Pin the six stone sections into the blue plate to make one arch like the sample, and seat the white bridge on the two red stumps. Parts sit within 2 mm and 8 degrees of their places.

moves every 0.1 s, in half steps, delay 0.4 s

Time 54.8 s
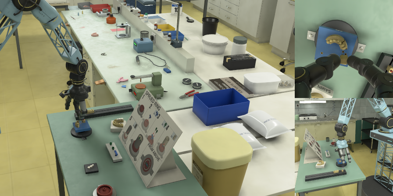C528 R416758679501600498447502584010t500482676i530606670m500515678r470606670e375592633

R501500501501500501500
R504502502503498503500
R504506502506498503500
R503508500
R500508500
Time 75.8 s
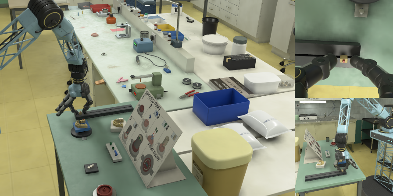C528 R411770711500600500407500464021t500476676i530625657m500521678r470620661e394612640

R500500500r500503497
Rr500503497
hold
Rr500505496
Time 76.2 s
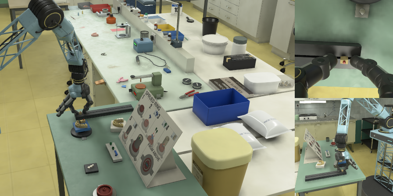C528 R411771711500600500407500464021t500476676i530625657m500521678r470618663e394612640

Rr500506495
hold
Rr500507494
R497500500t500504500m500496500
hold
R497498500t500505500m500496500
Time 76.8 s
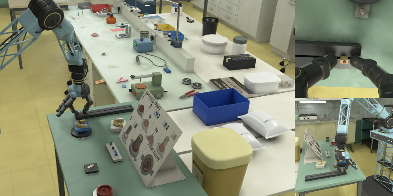C528 R411771711500600500407500464021t500477676i530625657m500521678r470618663e394612640

Rt500505500m500495500
Rt500505500
Rt500500501m500499500
Rt500502499i500498502m500496498r500499501
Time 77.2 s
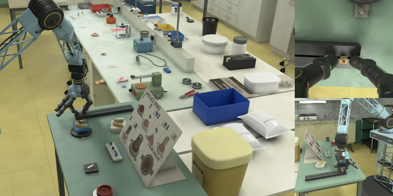C528 R410771711500600500407500464016t500479676i530625657m500518678r470624658e394612640

Rt500503498i500493506m500494497r500495504
Rt500505498m500493498r500493506
Ri500492506r500493506
Ri500492506r500492506
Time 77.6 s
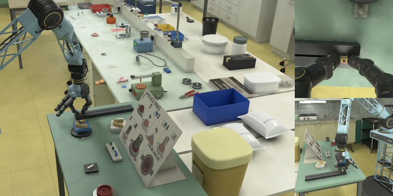C528 R410770711500600500407500464011t500482676i530625657m500516678r470625657e394612640

R500498500i500492506r500494504
R500494500i500492505r500497502
R500486500500502500500r500496503
R500472500500512500500i500496502r500494504
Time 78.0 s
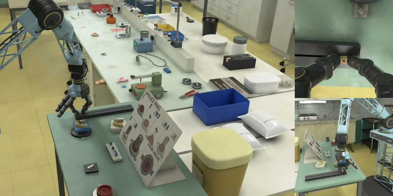C528 R410770711500600500407500464010t500482676i530618663m500515678r470619662e394612640

R500460497500526500500i500497502r500495503
R500444489500542500500
R502438476500552500500r500498501
R507440461500558500500
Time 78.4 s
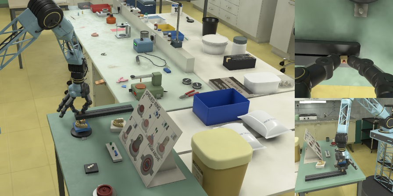C528 R410769711500600500406500465010t500482676i530608669m500516678r470613667e394611639

R508454445500558500500
R509470434500558500500
R510482427500558500500
R510494424500558500500
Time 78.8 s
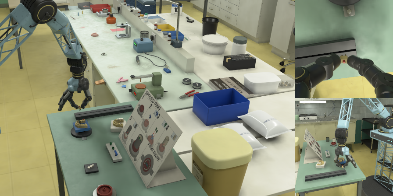C528 R410759709500600500401500490010t500482676i530605671m500516678r470607670e387603636

R510500424500556500500
R509502425500556500500
R509504431500554500500
R507510446499544501500
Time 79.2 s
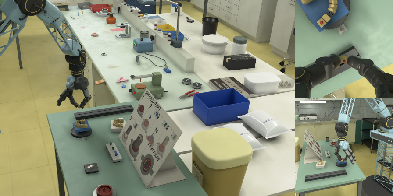C528 R412753698501600501403500526010t500482676i530605671m500516678r470606670e379594630

R505516468499530501500
R500516486499514501500
R499514496499504499500
hold
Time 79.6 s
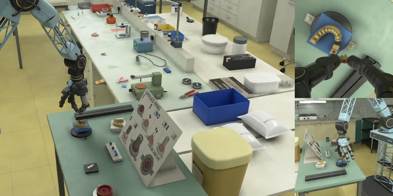C528 R414753682501600501424500565010t500482676i530605671m500516678r470606670e374589626

R500504500
R500500500500500500500
R500500500
hold
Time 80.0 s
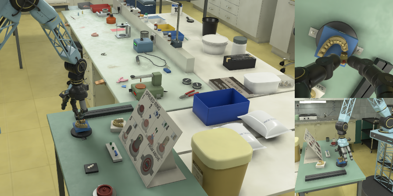C528 R415755677500600501434500575010t500482676i530605671m500516678r470606671e375590627

hold
hold
R500502500506500503500
R501502501511500506500
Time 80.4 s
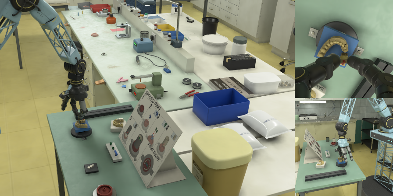C528 R415756677501600500434500575010t500482676i530605671m500516678r470606671e375590627

R501504499
R501506499506500503500
R497510503
R500512500
R501510499
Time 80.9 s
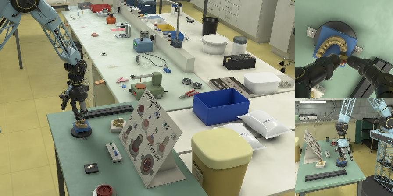C528 R415756678499600504434497575010t500482676i530605671m500516678r470606671e377591624

R500510500
R500510500
R500510500
R500510500
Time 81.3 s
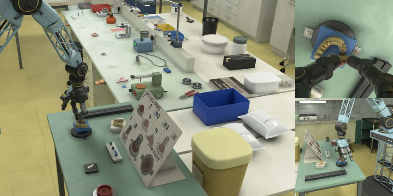C528 R415758678498600506434494575010t500482676i530605671m500516678r470606671e379592623

R500510500
R499510499
R500506500
R500504500
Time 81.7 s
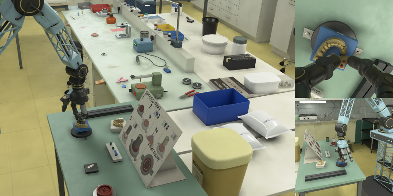C528 R415760678498600506434494575010t500482676i530605671m500516678r470606671e380593624

R500504500
R500506500
R500508500
R500508500
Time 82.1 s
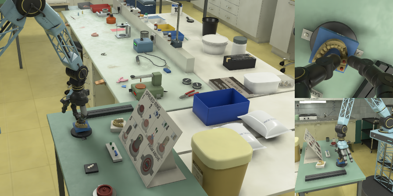C528 R415762678498600506434494575010t500482676i530605671m500516678r470606671e381594625

R500510500
R500508500
R500506500
R500504500
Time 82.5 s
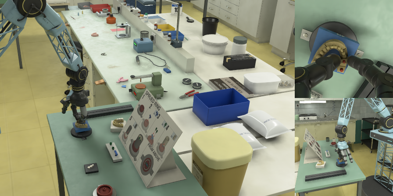C528 R415763678498600506434494575010t500482676i530605671m500516678r470606671e382595625

R499504499
hold
R500500500
hold
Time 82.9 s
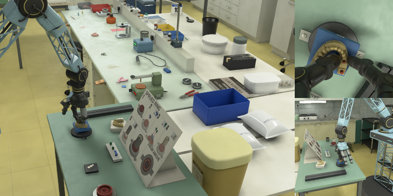C528 R415765678498600506434494575010t500482676i530605671m500516678r470606671e383596626

hold
hold
hold
Rt500503499m500493497r500499500
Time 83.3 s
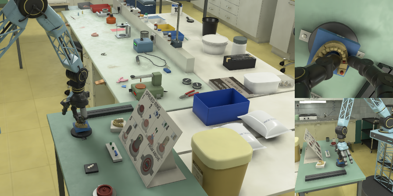C528 R415765678498600506434494575010t500483676i530605671m500516678r470606671e383596626

Rt500502499m500496498
Rt500501500m500499500r500501500
Rt500499500m500501500r500501500
Rm500501500
Rt500498500m500501500
Rt500498500m500501500
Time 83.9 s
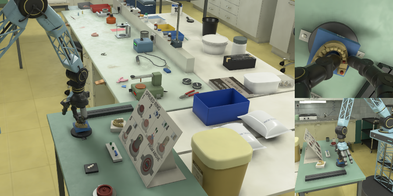C528 R415765678498600506434494575010t500482676i530605671m500516678r470605671e383596626

Rt500494500m500504500
Rt500494500
Rt500494500
Rt500495500
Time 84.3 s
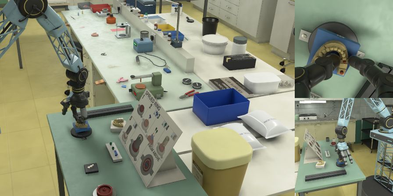C528 R415765678498600506434494575013t500482676i530605671m500518679r470606671e383596626

R500496500
R499486499
R500472497
R500458500t500500501
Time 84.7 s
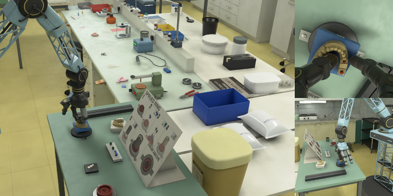C528 R415765678498600506434494575021t500477675i530605671m500521679r470606671e383596626

R501456501t500502501i500505497r500504497
R500462500t500503500i500512492r500511492
R500474500i500515490r500514490
Ri500513490r500513491
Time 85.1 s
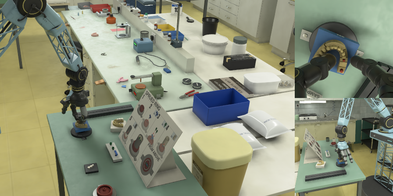C528 R414762677498600506434494575024t500474675i530605671m500522679r470606671e381594625

Ri500508493r500508494
Ri500505496r500504496
hold
Rr500502498
